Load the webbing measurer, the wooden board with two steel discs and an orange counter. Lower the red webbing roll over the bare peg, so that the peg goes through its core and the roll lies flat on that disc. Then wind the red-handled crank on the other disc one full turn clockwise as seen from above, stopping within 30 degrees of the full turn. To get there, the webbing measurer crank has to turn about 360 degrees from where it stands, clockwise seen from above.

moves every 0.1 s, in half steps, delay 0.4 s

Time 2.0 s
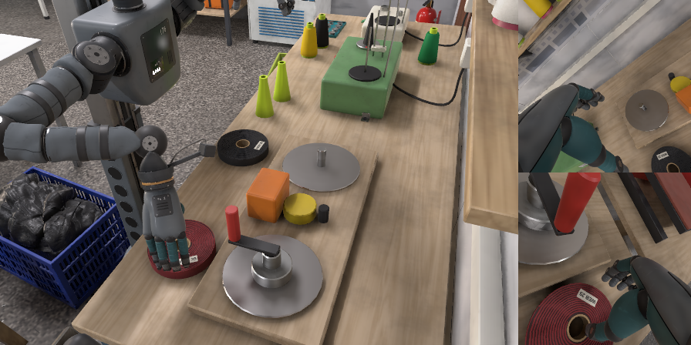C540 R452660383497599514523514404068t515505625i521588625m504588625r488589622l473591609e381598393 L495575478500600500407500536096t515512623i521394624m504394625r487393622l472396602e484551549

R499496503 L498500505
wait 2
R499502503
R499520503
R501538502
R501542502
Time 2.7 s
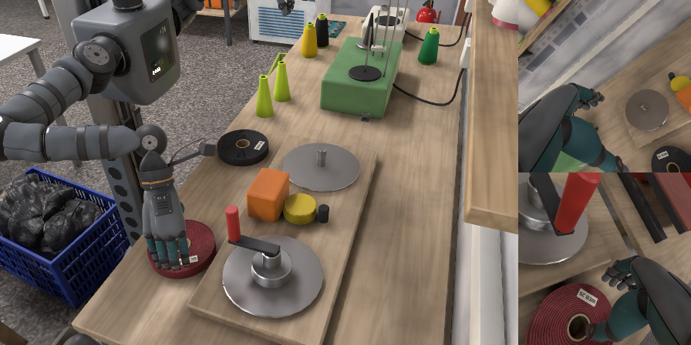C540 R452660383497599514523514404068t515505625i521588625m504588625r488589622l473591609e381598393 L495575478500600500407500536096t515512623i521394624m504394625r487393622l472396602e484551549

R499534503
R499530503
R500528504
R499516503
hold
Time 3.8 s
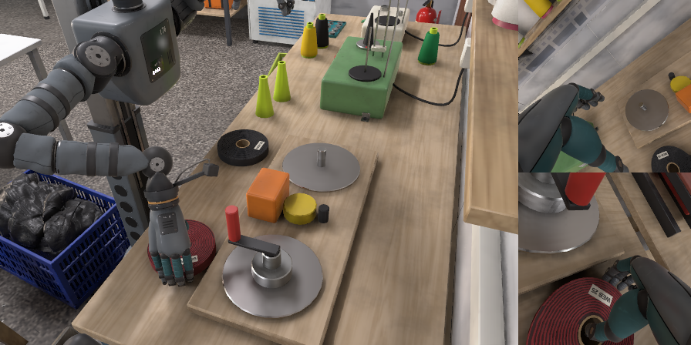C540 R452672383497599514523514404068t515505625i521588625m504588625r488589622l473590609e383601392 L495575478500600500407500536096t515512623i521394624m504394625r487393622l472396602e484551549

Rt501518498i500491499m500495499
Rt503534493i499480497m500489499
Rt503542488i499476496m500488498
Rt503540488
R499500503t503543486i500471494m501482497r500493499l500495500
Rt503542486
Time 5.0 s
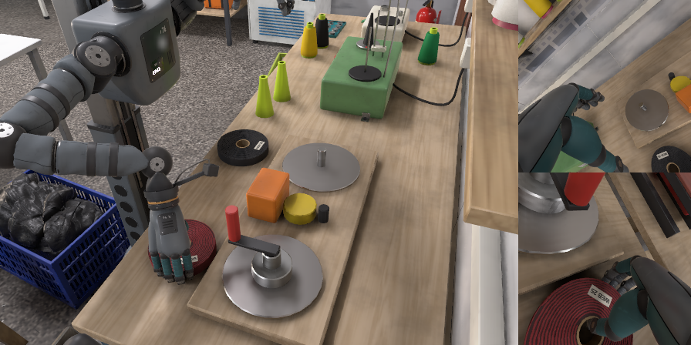C540 R452672383497599513523513404053t516513625i521581626m504581626r487577622l473575609e383601392 L495575478500600500407500536096t515512623i521394624m504394625r487393622l472396602e484551549

R517404521500492500500t500519498i500488499
R534412540499486498500t501529494i499483497m500490498r501497499
R549426560499478498500t502538490i499479496m500488497r501496499
R555436570497474499500t502539490e568524487
R558440571497474497500i500478496m501487497l500499500
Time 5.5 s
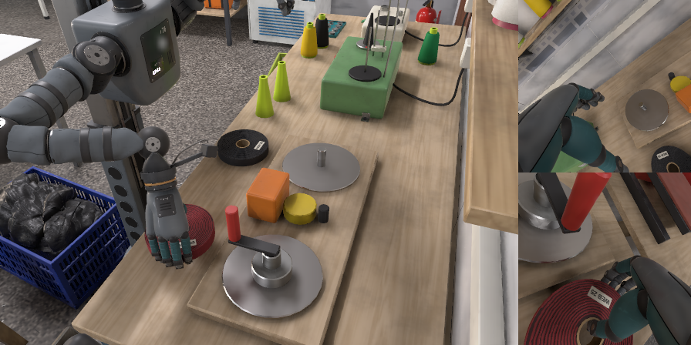C540 R453659385497599513525513404054t515511624i521580625m504580625r487576622l473575609e382599393 L495575478500600500407500536096t515512623i521394624m504394625r487393622l472396602e484551549

R558442571498474496500t502536491i500479496
R558444571498474496500t501532493i500481497m501488498r500497500
R560446572498474496500t501528495i499484497m500490498r500498500e593498505
R563452573499474498500t500524496i499485498m500491498e591476510
R568460574499472498500t500521497i500487498e584462515
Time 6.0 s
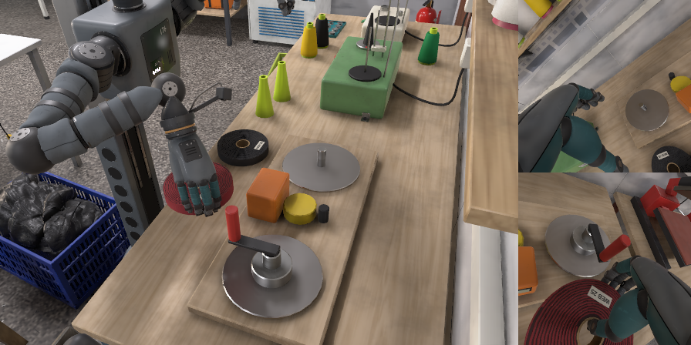C540 R466642399497599510543510410053t515512624i521580625m504580625r488576621l473575609e395603390 L495575478500600500407500536096t515512623i521394624m504394625r487393622l472396602e484551549

R574468573498470496500t500520497m500492498e577454518
R579478569496470495500t500522496e572460526
R580490568498470494500t501530494i499484497m500490498e571480531
R583502565498470496500t502535492i499481497m500489498r500497499
R586512560498470496500t502538491i499480496m500488497r500496499
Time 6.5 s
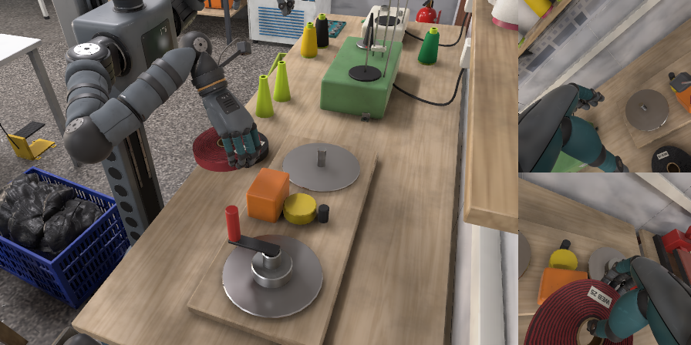C540 R485628421497600507567507426054t515511625i521579625m504580625r488576622l473574609e420600393 L495575478500600500407500536096t515512623i521394624m504394625r487393622l472396602e484551549

R586524555498470494500
R586532551498470494500t502536491r501497500
R585538549498470494500t502533493i500481497
R585540547498472494500t501530494i500482497m501489498
R584540545498472496500t501528495i500484498m501490498
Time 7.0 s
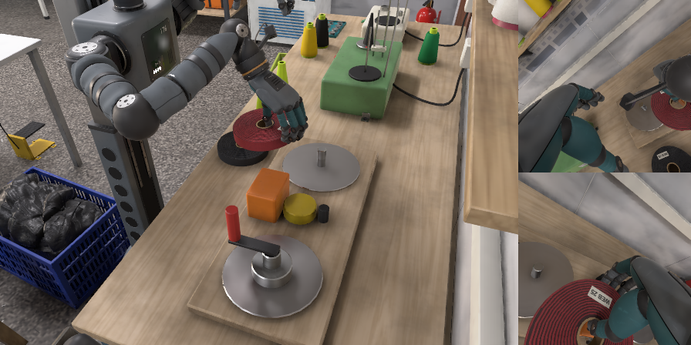C540 R508628438499600503585503448053t515512624i521579625m503580625r487576621l473574609e440595402 L495575478500600500407500536096t515512623i521394624m504394625r487393622l472396602e484550549

R580538542498474496500t501526496i500485498m501491498r500498499
R565532536498480496500t501524496i500486498
R546524526498484496500t501523496i499487498
R522512512r500499500
R505504502501498497500t501528495i499484498m500490498
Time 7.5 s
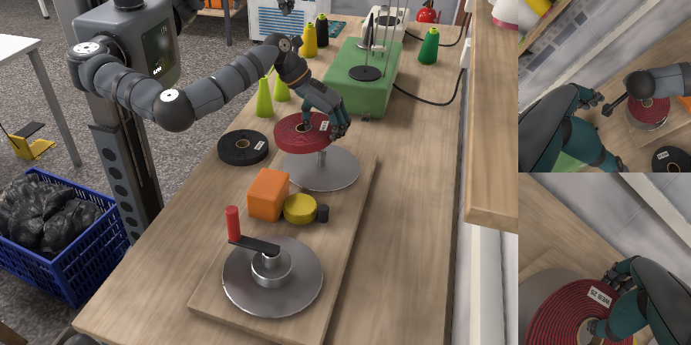C540 R532638451501600500596499473053t515511624i521579626m504580625r488576622l473574609e453600415 L495575478500600500407500536096t515512623i521394624m504394625r487393622l472396602e484550549

Rt501532494i500482497m500489498r500498500
Rt502534493i500481497
Rr500497500
Rt501532493
R496500500t501531494i499482497
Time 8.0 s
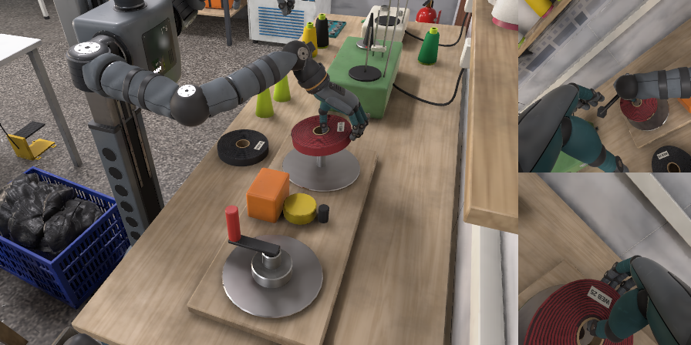C540 R541642456503600499598497483053t515511624i521579626m504580625r488576622l473574609e459603423 L495575478500600500407500536096t515512623i521394624m504394625r487393622l472396602e484550549

R495500498
Rt501529494i499483497
Rt501528495i499484497m500490497
Rt501527496m500490498
Rt501526496i500485498
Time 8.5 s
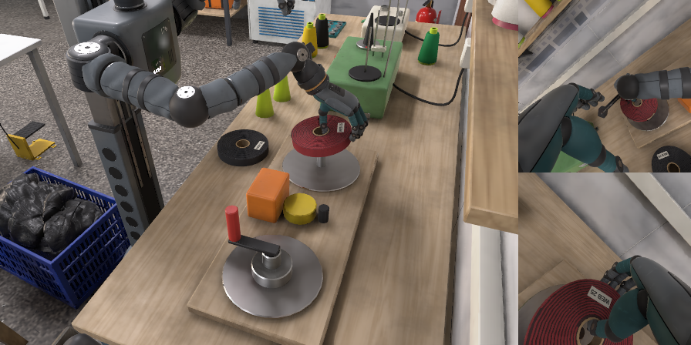C540 R541643456503600500598497483053t515511624i521579626m504580625r487576622l473574609e459603423 L495575478500600500407500536096t515512623i521394624m504394625r487393622l472396602e484550549

R496502500498500494500
R490510498497500482500t501530495i500484498
R485518495495500472500t501531494
R484520498493500468500i499484497
R486520502493500468500t501529494
R486520502495500472500
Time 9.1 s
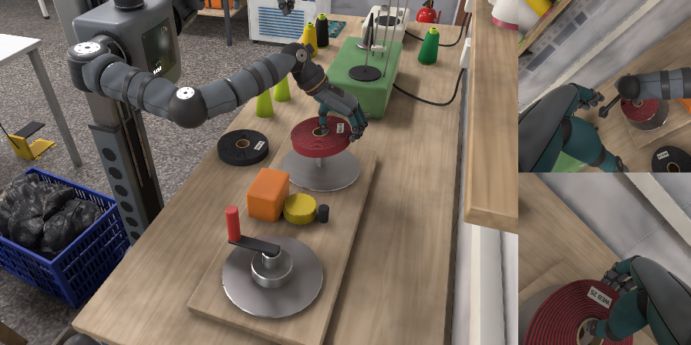C540 R541643456505600499598495483053t515511625i521579626m504579625r487575622l473574609e458604422 L495575478500600500407500536096t515512623i521394624m504394625r487393622l472396602e484550549

R486516504497500482500t500515499i500492499m500495499r500499500
R493508503498500496500t500500501i501500500m501500500r500501500
R493504505502500510500t500499500i500501500m500501500l500501500
R491502504504500520500t500499500i500501500m500501500r500501500l500502500
R491504504504500526500t500499499r500501500e517474510
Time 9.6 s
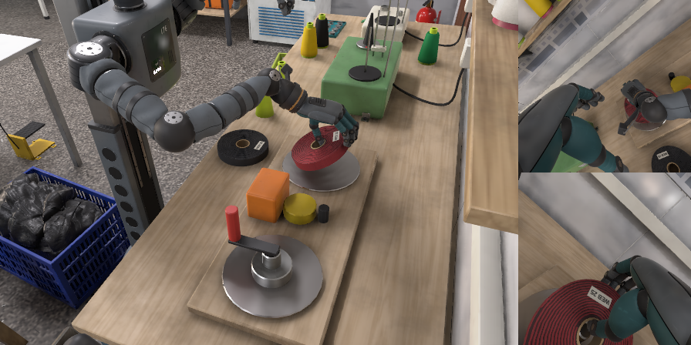C540 R539649455533594494593466484053t515511625i521579626m504579625r487575622l473574609e451613414 L495575478500600500407500536096t515512623i521394624m504394625r487393622l472396602e484550549

R491506504505500533500t500498500i500499500m500499500r500501500l500503500
R493510503506500536500t500494500i500504500m500504500r501510499l500512500
R496514502506500536500t500495500i500503500m500504499r501511499l501511500
R499518503508498534500t500495500i500503500m500504499r501511499l500512499
R499516503507498532500i500501500r500505500
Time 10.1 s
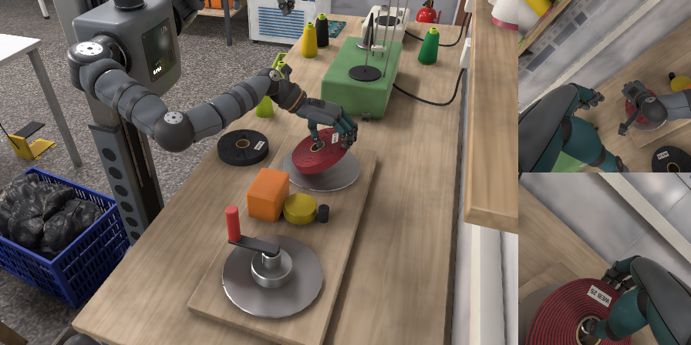C540 R538649455526596495595474483060t515510625i521584626m504584626r487579622l473575609e452611415 L495575478500600500407500536096t515512623i521394624m504394625r487393622l472396602e484551549

R496516502506500530500t500496500i500502500m501502500r500503500l500506498
R494516502504500526500l500503499
R493518503504500520500t500496500i500501501m500502500r500503500l500504498
R490520502504500514500l500503499
R488522503502500510500t500495500i500501501m500501500r500504500l500504498
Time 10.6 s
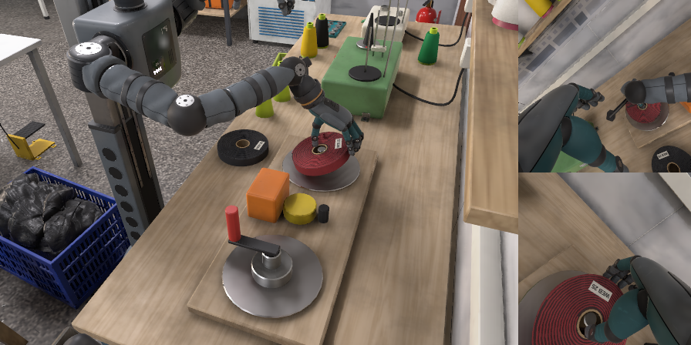C540 R537652455496600501598504483077t515503625i521595625m504595625r488593621l472592608e458606422 L495575478500600500407500536096t515512623i521394624m504394625r487393622l472396602e483551549

R488522503501500508500i500499501
R488522503t500495500i500500501m500501501r500505500l499505498
R490518502
R492514501t500496499i500499500m500501501r500505500l500505497
R498510501l500503498
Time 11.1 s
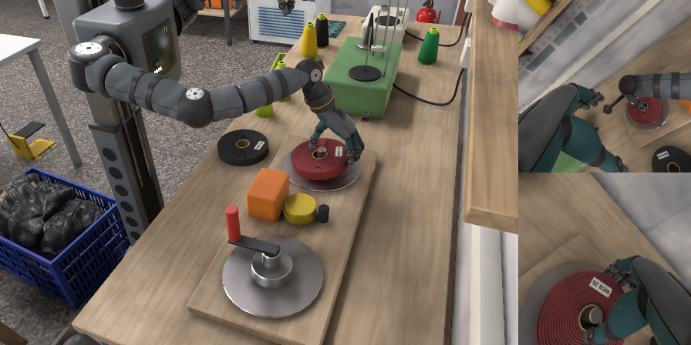C540 R536657456480598504596521483090t515497625i521602625m504602625r488597621l473596606e461607428 L495575478500600500407500536096t515512623i521394624m504394625r487393622l472396602e483550549

R504506498t500496499i499500500m500501500r500504500l500503498
R508502499l500501499
R508498499i500501500l501500500
R504498500
Rl500499501
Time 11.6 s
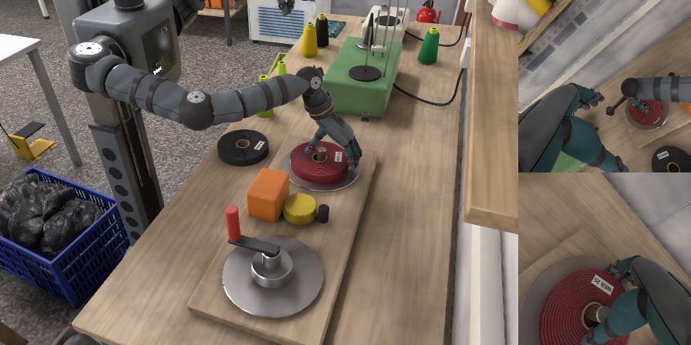C540 R536662456478597504596522483096t515490624i521605624m504606625r488605621l472602603e461609429 L495575478500600500407500536096t515512623i521394624m504394625r487393622l472396602e483550549

Rl499500500
Rl499501500
R496484500l500502499
R497456499
R492432490499500498500
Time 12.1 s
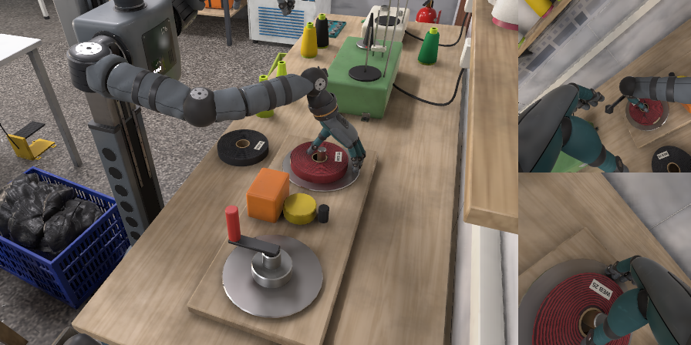C540 R538662456478597504596523483096t515488623i521606624m504606625r488607621l472603603e462609432 L495575478500600500407500536096t515512623i521394624m504394625r487393622l472396602e484551549

R481418475498502494500e488462466
R468424450496506491500e472466442
R457442429495510487500e457476427
R450458417494512485500
R447462414493512483500
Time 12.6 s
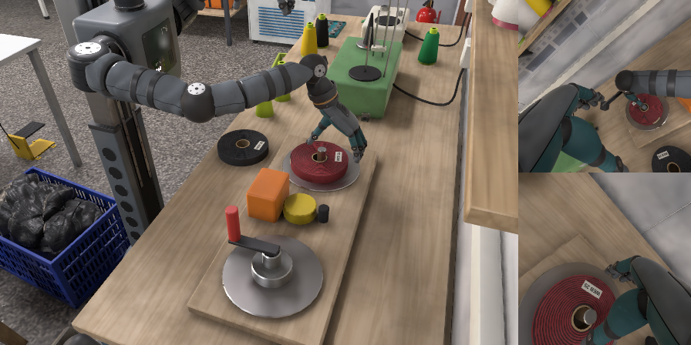C540 R537652454479598504596522482096t515488623i521606624m504606625r488607621l472605602e462605430 L495575478500600500407500536096t515512623i521394624m504394625r487393622l472396602e484551549

R447462414493512483500
R448464416491512484500
R449464415491512484500
R449466415493512483500
R449468415494512485500
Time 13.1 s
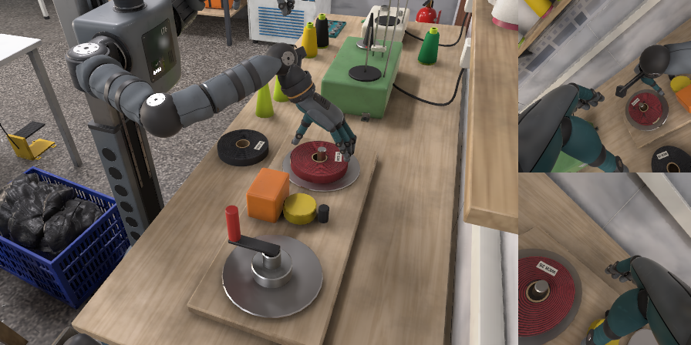C540 R526637433494600499596506472096t515488623i521606624m504606625r488607621l472605602e449599410 L495575478500600500407500536096t515512623i521394624m504394625r487393622l472396602e484551549

R449470413491512484500e423490467
R447470414491512484500
R447470414493512483500
R449474415493512483500
R449474415492514482500
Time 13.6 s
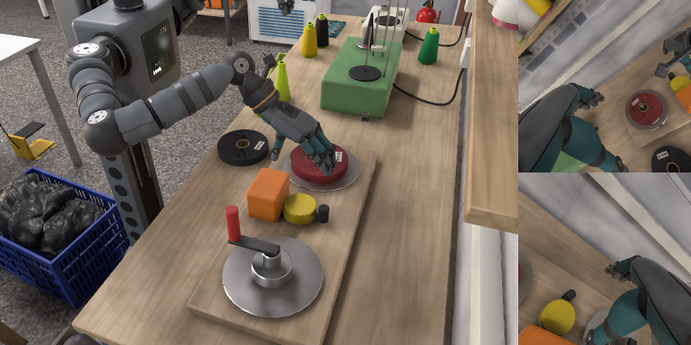C540 R513628408509599492591489461096t515488623i521606624m504606625r488607621l472605602e428599395 L495575478500600500407500536096t515512623i521394624m504394625r487393622l472396602e484551549

R449476413492514482500
R449476413491512484500
R452482420492512486500
R459490433494510485500
R470508454495506489500
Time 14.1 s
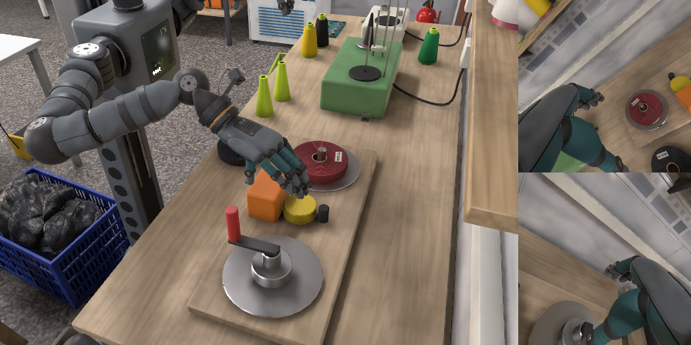C540 R500621383525595483583470452096t515488623i521606624m504606625r488607621l472605602e405598390 L495575478500600500407500536096t515512623i521394624m504394625r487393622l472396602e484551549

R484530478
R496544495499502498500
R499544503
R497532503
R497514503
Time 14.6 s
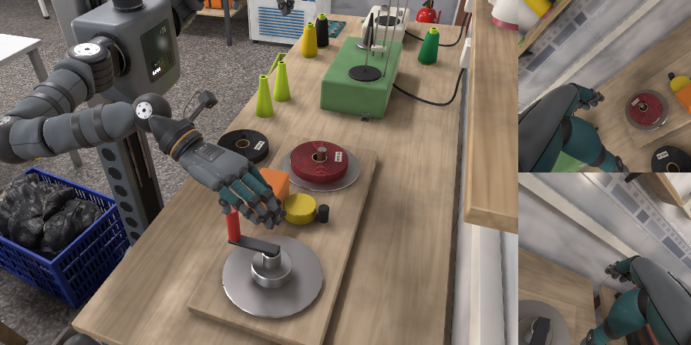C540 R490619365534591476574458447096t515488623i521606624m504607625r488607621l472605602e389598391 L495575478500600500407500536096t515512623i521394624m504394625r487393622l472396602e484551549

hold
hold
hold
hold
hold
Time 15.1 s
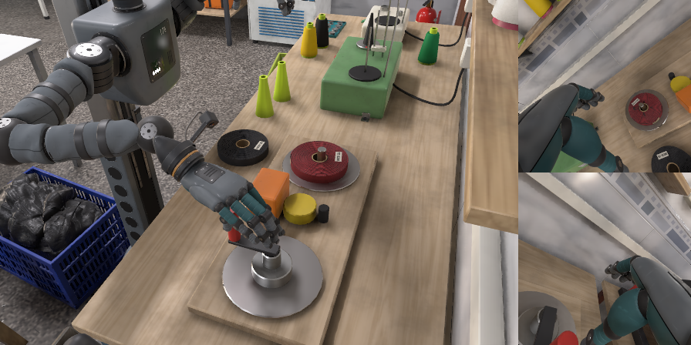C540 R490628364535591476573458447096t515488623i521606624m504607625r488607621l472605602e387599391 L495575478500600500407500536096t515512623i521394624m504394625r487393622l472396602e484551549

R502496504
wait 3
R497500519498500501500
R500502537
R511500552
R524500562t501500500
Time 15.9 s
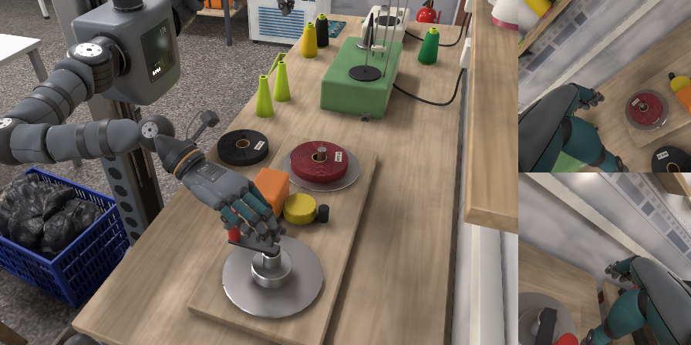C540 R490627364535591476573458447096t515488623i521606624m504607625r488607621l472605602e388599391 L495575478500600500407500536096t515512623i521394624m504394625r487393622l472396602e484551549

R539500562e551506492
R552500556
R563498541
R568498528
R572498511t502500500
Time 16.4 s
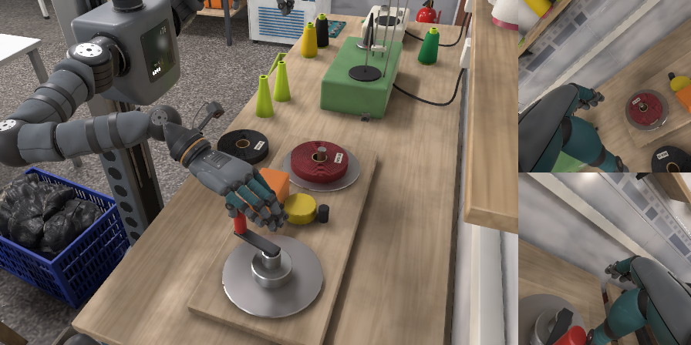C540 R492628374534591475574457447096t514488623i521606624m504607625r488607621l472605602e390600391 L495575478500600500407500536096t515512623i521394624m504394625r487393622l472396602e484551549

R573498493
R568498476
R562496461
R549496447e548492512
R535498438
